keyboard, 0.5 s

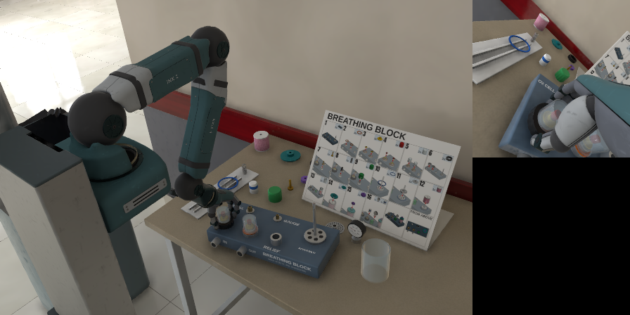R -144 925 1098, 0 100 2, 66 -1 75, 51, tips 16 12 124, 22 78 125, 4 78 125. Base. Camera 996, -6 54 84, 99 12 0

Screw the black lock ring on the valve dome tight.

> s1 i3 e7 j3 x15
